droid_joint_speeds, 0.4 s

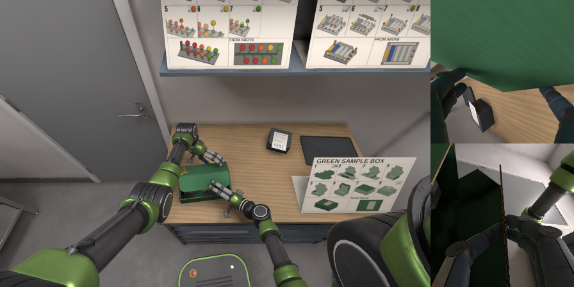R joints -2 -23 91 79 -35 -114, 433 -45 1041, 60 77 24, -38 1 92, 0, tips 0 -5 143, 12 12 146, -12 11 147. L joints -19 33 48 9 -78 -110, 568 -69 992, -38 -63 -67, 46 50 -73, 104, tips 0 62 145, 12 -59 147, -12 -59 147. Torso joints 835. Base. Head -8 55. Camera 104 -10 1830, 57 -8 -82, -14 -99 0

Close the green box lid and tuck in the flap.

[-0.15, -0.07, 0.38, -1.48, -0.41, 2.11, 0.97, 0.000, -0.017, 0.004, 0.000, 0.017, 0.004, 0.000, 0.016, 0.003, -0.01, 0.00, 0.01, -0.03, -0.01, -0.02, 0.29, 0.000, -0.006, 0.001, 0.000, 0.000, 0.000, 0.000, 0.000, 0.000, 0.000, 0.000, 0.000, 0.000, 0.00, 0.00]
